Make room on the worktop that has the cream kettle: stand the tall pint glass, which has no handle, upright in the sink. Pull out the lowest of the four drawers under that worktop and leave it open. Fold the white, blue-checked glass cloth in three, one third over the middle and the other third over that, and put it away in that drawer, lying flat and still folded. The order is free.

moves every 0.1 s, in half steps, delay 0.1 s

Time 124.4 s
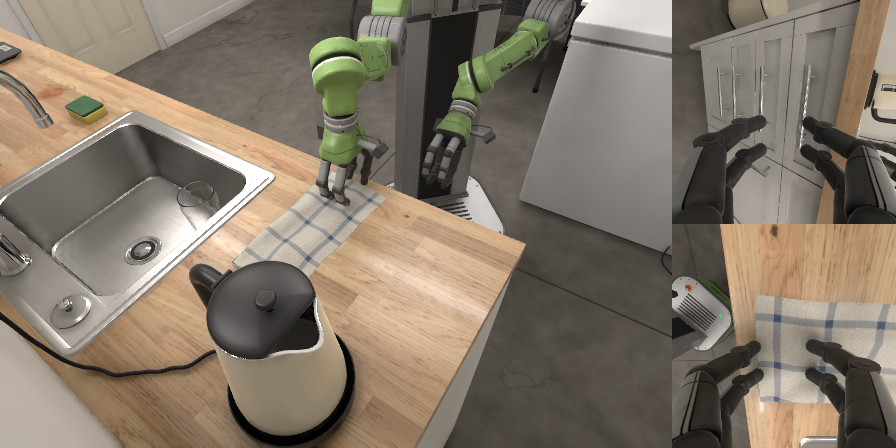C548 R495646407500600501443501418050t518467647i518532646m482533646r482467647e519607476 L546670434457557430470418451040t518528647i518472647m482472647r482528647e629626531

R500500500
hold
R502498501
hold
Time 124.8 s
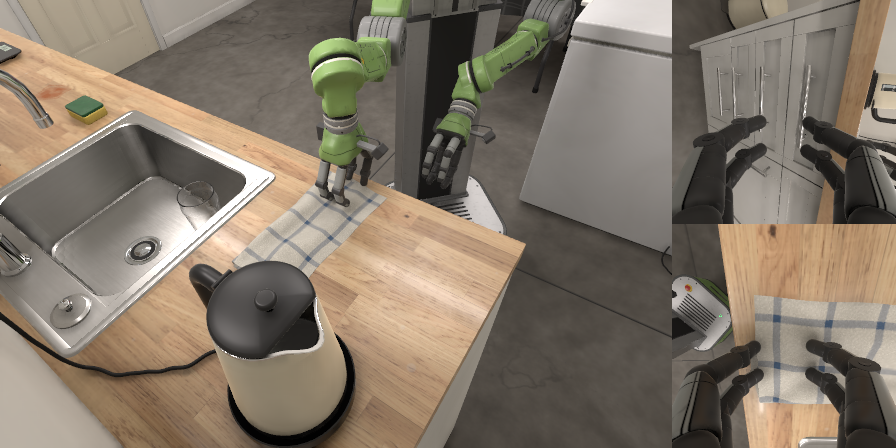C548 R495647406500600501443501418050t518467647i518532646m482533646r482467647e519607476 L546670434457557430470418451040t518528647i518472647m482472647r482528647e629626531

hold
hold
R497500498
R494502491
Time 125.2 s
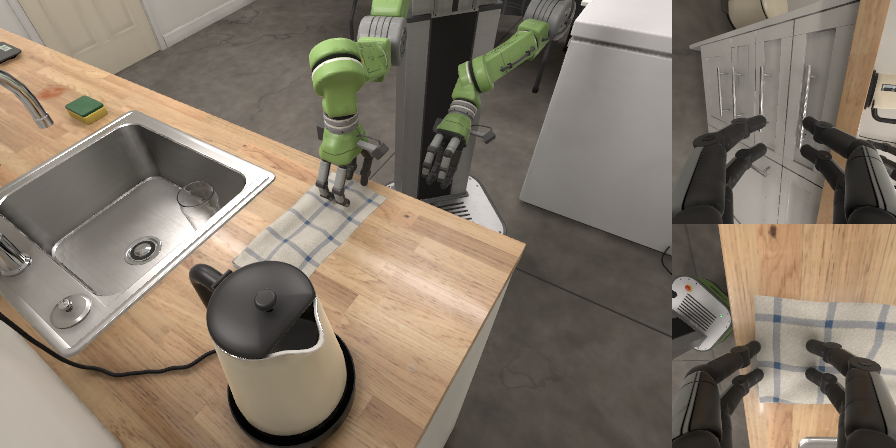C548 R495647406500600501443501418050t518467647i518532646m482533646r482467647e519606476 L546670434457557430470418451040t518528647i518472647m482472647r482528647e629626531

R494502491
R498502496
R501504503
R502504504t500501500i500499500m500499500r500501500
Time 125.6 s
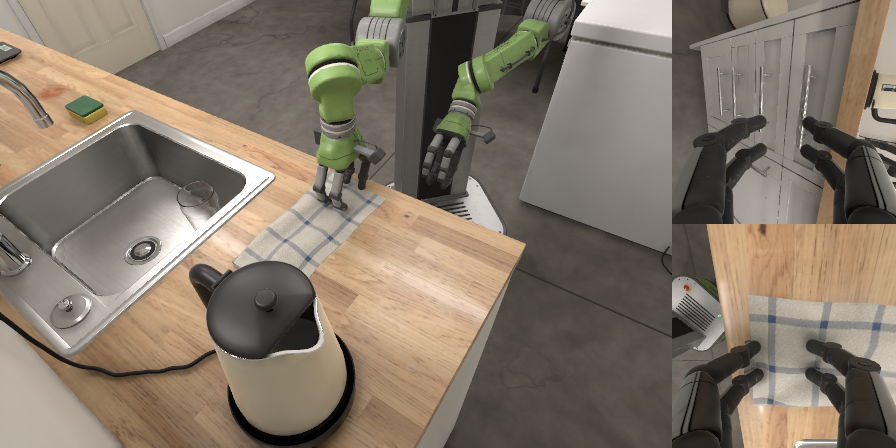C548 R494648405500600501443501418050t518467647i518532646m482533646r482467647e518606474 L546670434457557430470418451040t518528647i518472647m482472647r482528647e629626531

R502504504t500505500i500495500m500495500r500505500 L502498504
hold
R502504501t500505500r500505500
Ri500496499m500497499r500504499
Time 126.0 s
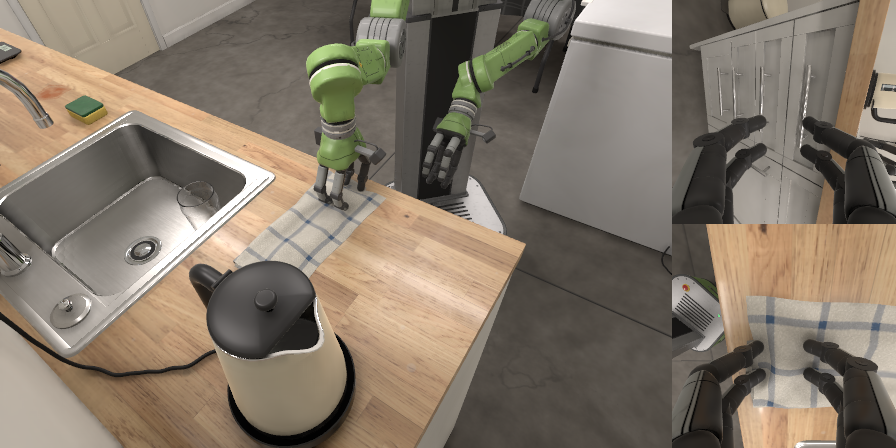C548 R494648405500600501443500418041t518472647i518528646m482530646r482471647e518607474 L546670435457557430470418451040t518528647i518472647m482472647r482528647e629626531

Rt500513496i500482495m500482495r500519495
R502504504t500521493i500471489m500471490r500530489
R502504504t500526489i500464484m500463484r500536484
Rt500521491i500472486m500471486r500528486
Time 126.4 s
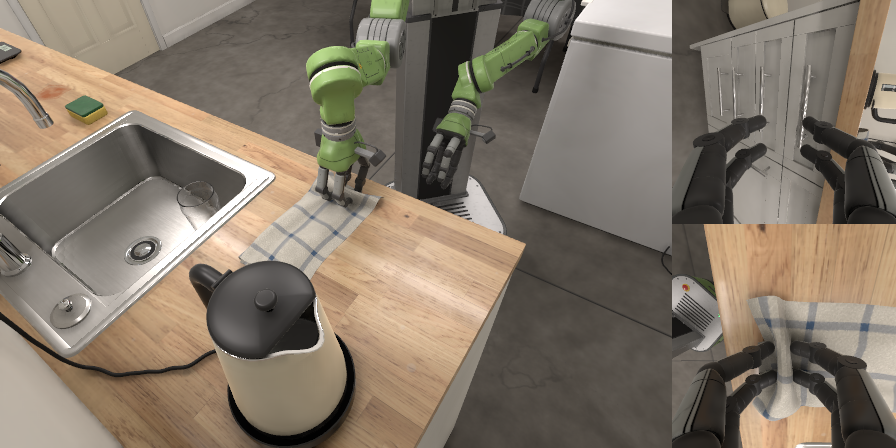C548 R494649405500600501443501418001t518489641i518506639m482510640r482491641e518607475 L546670434457557430470418451040t518528647i518472647m482472647r482528647e629626531

R503500502t500515494i500481491m500477490r500523489
R503502502t500514495i500482493m500479492r500521491
Ri500483493m500481492r500520491
R501504503t500511496i500486495m500483493r500518493
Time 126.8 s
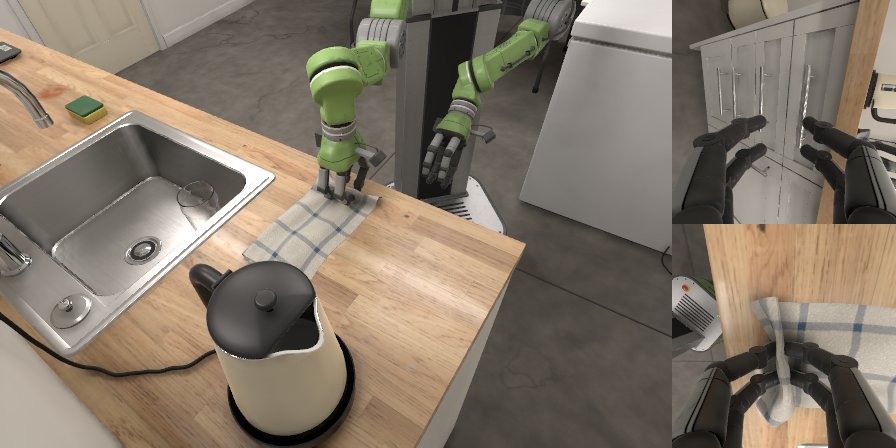C548 R494649405500600501443500418000t518489643i518506641m482509642r482491642e518607475 L546669435457557430470418451040t518528647i518472647m482472647r482528647e629626531

Rt500508498i500491497m500489496r500513496
R501506503t500504500i500496500m500494499r500507499
Rt500502500i500500501m500497500r500504500
Rt500502500m500497500r500503500
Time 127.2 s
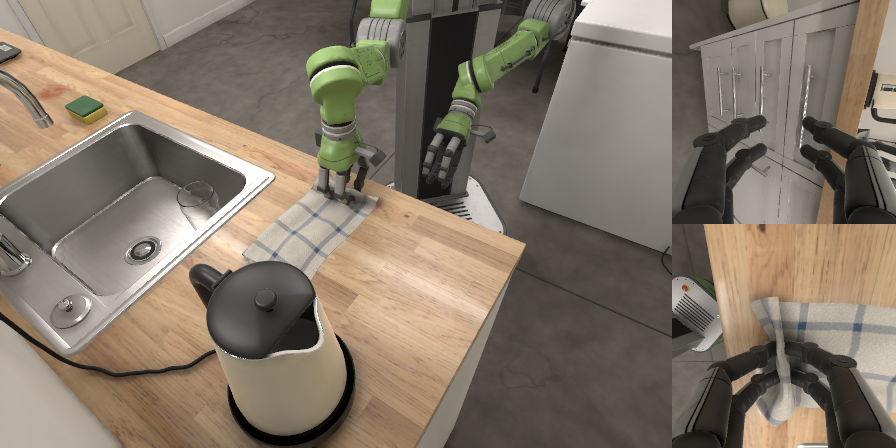C548 R494649405500600500443500418002t518489644i518507643m482510644r482490644e518607475 L546670435457557430470418451040t518528647i518472647m482472647r482528647e629626531

Rt500510496i500489495m500486494r500514494
R501506503t500518491i500477487m500474486r500526486
Rt500522488i500472483m500470482r500530481
Rr500530482
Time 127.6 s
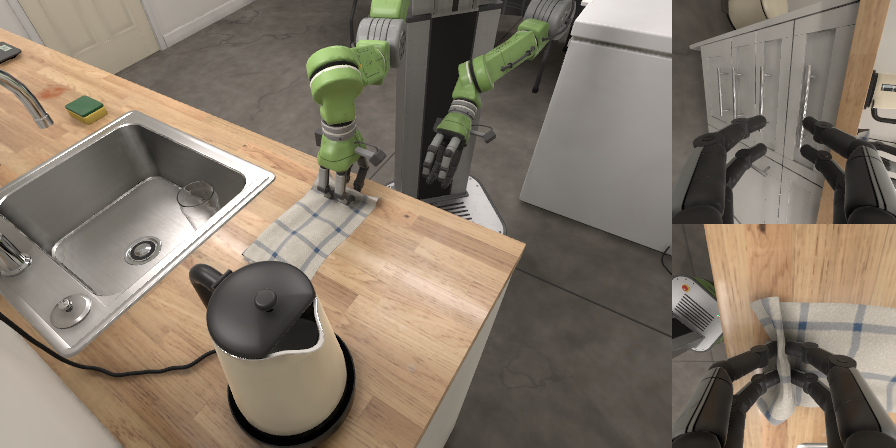C548 R494649405500600501443500418000t518490644i518506642m482509643r482491644e518607474 L546670435457557430470418451040t518528647i518472647m482472647r482528647e629626531

hold
hold
R499484502496500502500
R498462499491500506500
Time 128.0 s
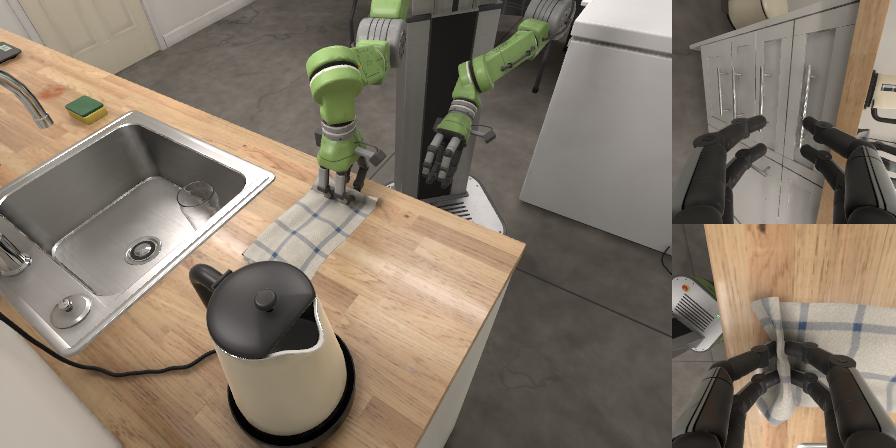C548 R494648405499600500443499418000t518490644i518507642m482509643r482491644e518607475 L546670434457557430470418451040t518528647i518472647m482472647r482528647e629626531

R498444496487500509500
R497438498487502509500
R498436499490502508500
R499438497490502508500e503474502 Le500502500
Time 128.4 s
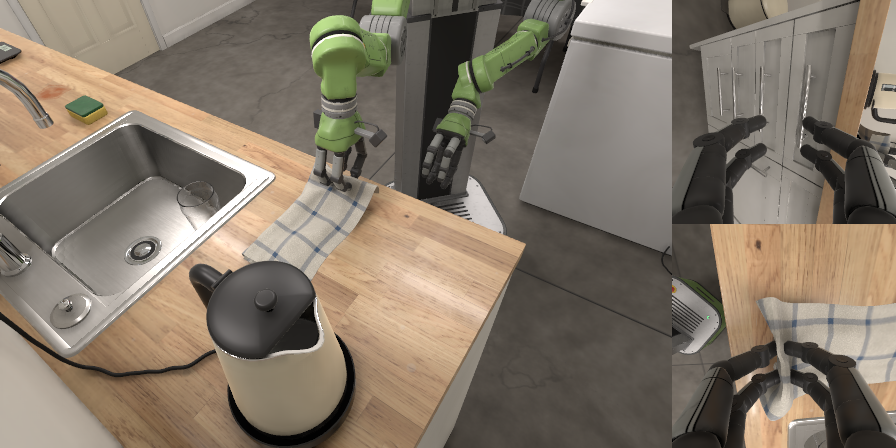C548 R493636403493599491443489419000t518491644i518507643m482509643r482491644e519605476 L546670434457557430470418451040t518528647i518472647m482472647r482528647e629626531

R498448496491500506500
R497462498494500506500
R500478500
R502490501
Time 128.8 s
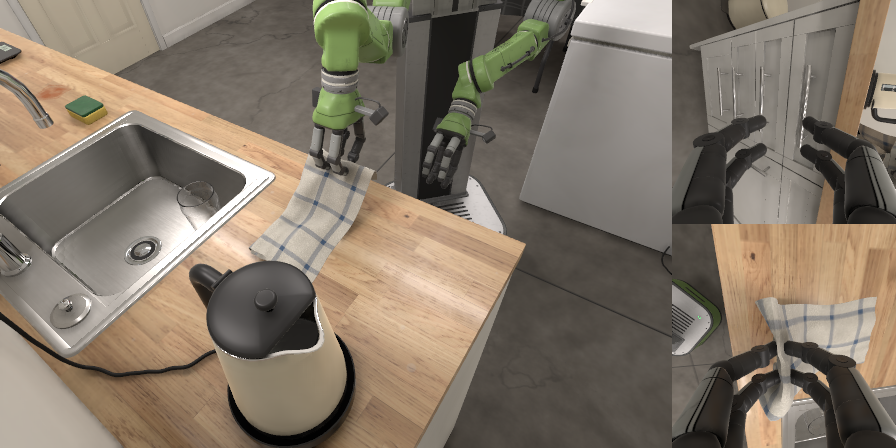C548 R492628402490599487443483420000t518491644i518507643m482509643r482491643e520601476 L546670434457557430470418451040t518528647i518472647m482472647r482528647e629626531

hold
hold
hold
R497470493493500503500e499484497 Le500502500
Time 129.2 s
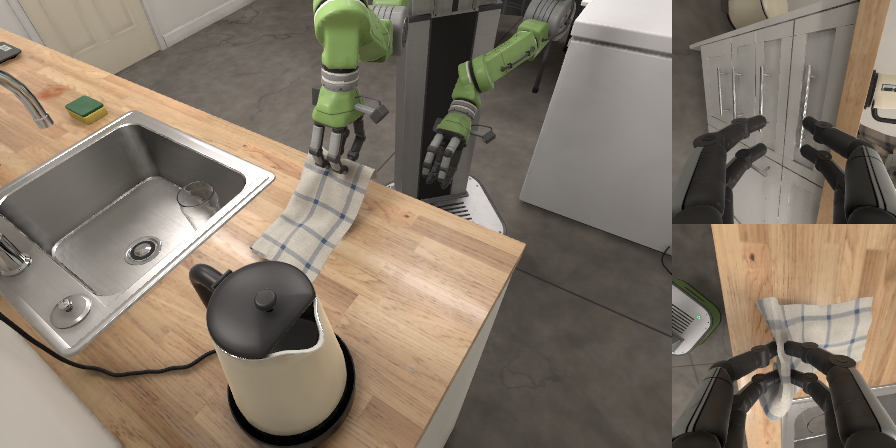C548 R492628402490599487443483419000t518491644i518507643m482509643r482491643e520601476 L546670434457557430470418451040t518528647i518472647m482472647r482528647e629626531

R492440483489500507500e498470489
R490420479487502509500e496460483 Le498498499
R489416476487502509500e497454482 Le498502499
R488412474486502510500m500470482e497452479 Le500506500
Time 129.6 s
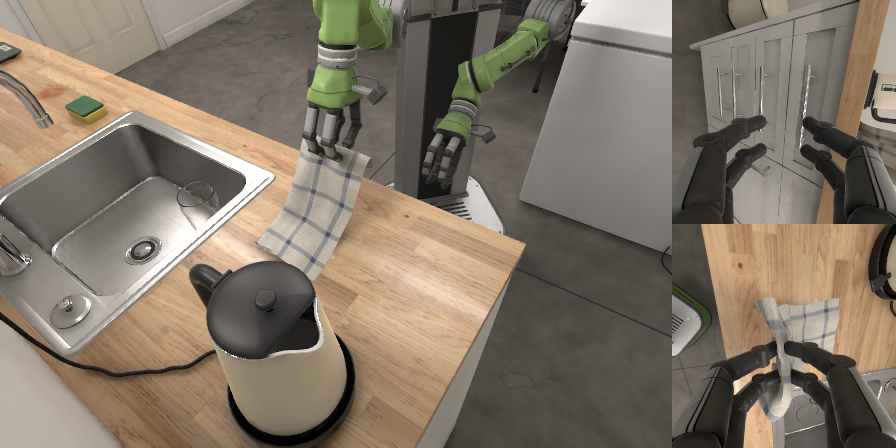C548 R490614398485597479443474422000t518491644i518507643m482509643r482492643e519593473 L546670435457557430470418451040t518528647i518472647m482472647r482528647e629626531

R488412474486500510500
R490410475486500510500
R493414477486500510500i500472483
R510422480487496509500
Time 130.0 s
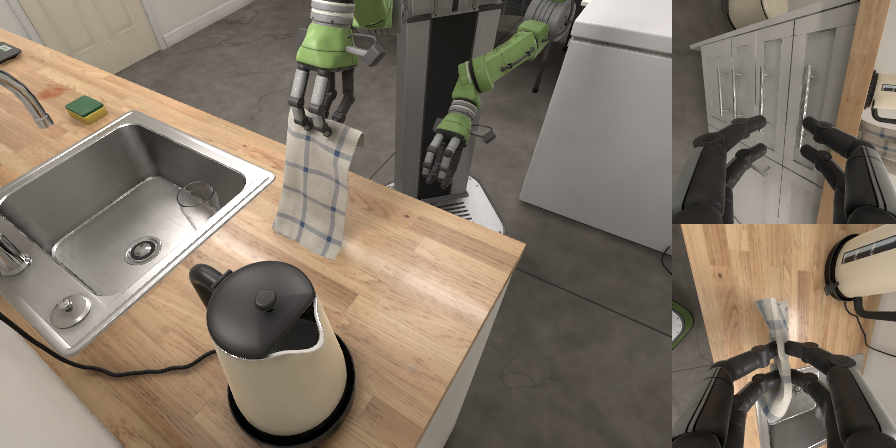C548 R487595391478593470445463425000t518491644i518507643m482510644r482492643e518585468 L546670434457557430470418451040t518528647i518472647m482472647r482528647e629627531

R527436484489488507500
R544456490492476505500
R555476495496468502500e516488508 Le498502499
R564490500500464500500e518490516
